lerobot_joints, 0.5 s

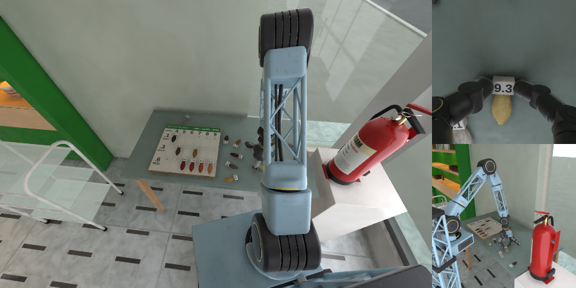R joints 10 44 -14 129 50 13 -26, 503 -188 24, 0 0 -100, 72 -69 0, 23, tips 0 -25 175, 30 123 159, 0 21 177, -30 122 159. Torso joints 571. Camera 14 186 916, 61 -14 -78, -23 -97 0
{"j1.pos": 10.2, "j2.pos": 43.5, "j3.pos": -14.4, "j4.pos": 128.9, "j5.pos": 49.6, "j6.pos": 12.9, "j7.pos": -25.9, "grip.pos": 15, "thumb_x.pos": 0.0, "thumb_y.pos": -25.2, "thumb_z.pos": 175.5, "index_x.pos": 30.3, "index_y.pos": 122.6, "index_z.pos": 158.9, "middle_x.pos": 0.0, "middle_y.pos": 21.5, "middle_z.pos": 177.5, "ring_x.pos": -30.3, "ring_y.pos": 122.5, "ring_z.pos": 159.1, "t1.pos": 570.5}

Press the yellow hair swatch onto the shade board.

{"j1.pos": 5.0, "j2.pos": 40.7, "j3.pos": -19.2, "j4.pos": 129.4, "j5.pos": 47.9, "j6.pos": 16.8, "j7.pos": -21.2, "grip.pos": 5, "thumb_x.pos": 0.0, "thumb_y.pos": -10.6, "thumb_z.pos": 170.5, "index_x.pos": 30.3, "index_y.pos": 107.1, "index_z.pos": 169.8, "middle_x.pos": 0.0, "middle_y.pos": 0.2, "middle_z.pos": 169.4, "ring_x.pos": -30.3, "ring_y.pos": 106.9, "ring_z.pos": 169.9, "t1.pos": 570.6}
